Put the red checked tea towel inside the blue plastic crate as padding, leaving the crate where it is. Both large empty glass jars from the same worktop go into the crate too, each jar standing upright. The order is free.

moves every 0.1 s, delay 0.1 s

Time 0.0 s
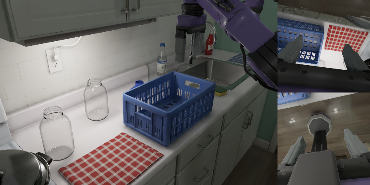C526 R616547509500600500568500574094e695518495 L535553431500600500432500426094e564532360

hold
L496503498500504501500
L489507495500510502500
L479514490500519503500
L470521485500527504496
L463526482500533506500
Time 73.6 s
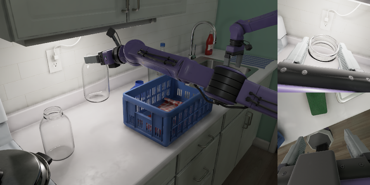C526 R625608557500600500583500555094e681525501 L448564477418523553555500584068e553559390

L504471498
hold
hold
hold
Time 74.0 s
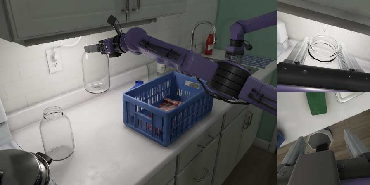C526 R625608557500600500583500555094e681525501 L449556477418523553555500584068e554556390

hold
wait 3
L502496499
hold
hold
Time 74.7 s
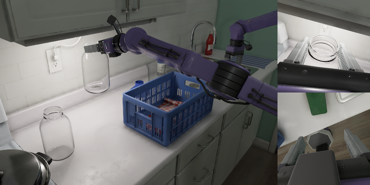C526 R625608557500600500583500555094e681525501 L448556477418523553555500584068e554556390

hold
L502497500
hold
hold
L515497502500501501500
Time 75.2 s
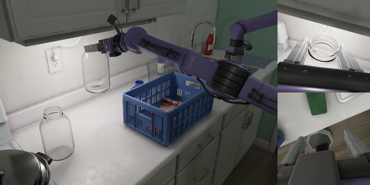C526 R625608557500600500583500555094e681525501 L449555477418523553555500584068e554555390

L530496504500503501500
L550495507501505501500
L565495509501507500500
L575495511501509500500
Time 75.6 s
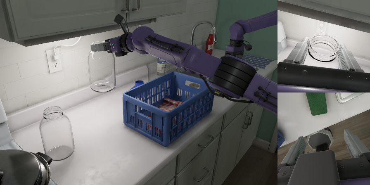C526 R625608557500600500583500555094e681525501 L457555478420522555557501582068e554551384

L579495513501510500500
L581496514500510500500
L581496515500510500500
L581496517500511501500
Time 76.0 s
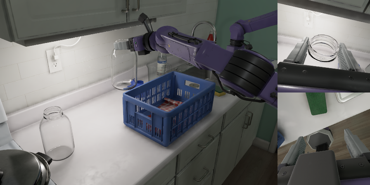C526 R625608557500600500583500555094e681525501 L481554482426523563565500576068e556544372

L581496519501511501500
L581497521501512501500
L580498524501512500500
L579499527500513500500
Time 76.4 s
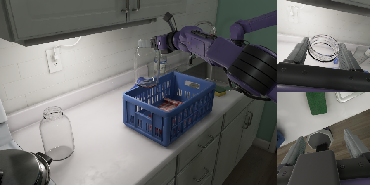C526 R625608557500600500583500555094e681525501 L505554488433522571573500568068e558540366

L578502530500514500500
L575509531500514501500
L569518530500513501500
L554535523500510501500
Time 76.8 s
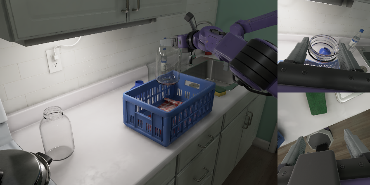C526 R625608557500600500583500555094e681525501 L529555497444522580582500557068e560537368

L538550516500508500500
L521562508
L509567503
L503567500e486528512
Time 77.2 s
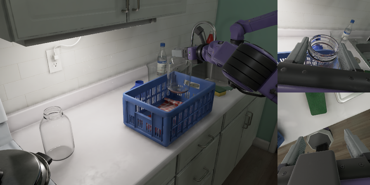C526 R625608557500600500583500555094e681525501 L541571502451522584586500550068e557541374

L501564499e488527512
L502554499
L502542499
L502530499
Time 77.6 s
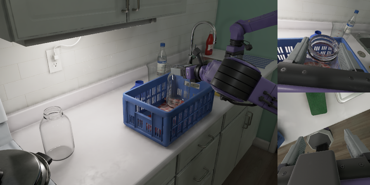C526 R625608557500600500583500555094e681525501 L541590502451522584587500550068e553550377

L502523498
L501520498
L501518499500500500526
L501513499
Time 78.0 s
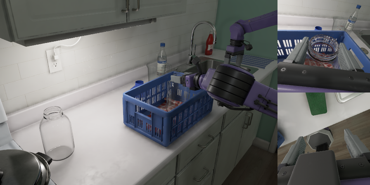C526 R625608557500600500583500555094e681525501 L541599502451522584587500550068e552555379

hold
hold
hold
hold
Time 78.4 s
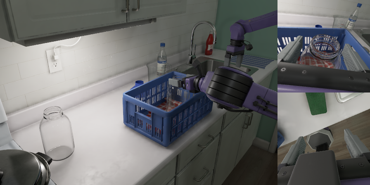C526 R626608557500600500583500555094e681525501 L541601502451522584587500550094e551556380

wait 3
L500500500
L499501500
L498501500
hold
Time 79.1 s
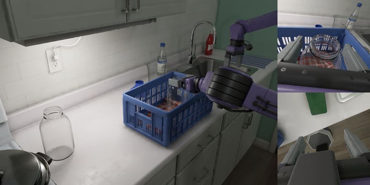C526 R625608557500600500583500555094e681526501 L541601502451522584587500550094e551556380

L499500500
hold
hold
L504489494
L506478488
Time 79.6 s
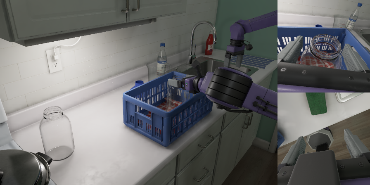C526 R625608557500600500583500555094e681526501 L541601502451522584587500550094e551557380

L506464477500498500500
L500459468500496500500
L484465459500492501500
L465476453501488502500
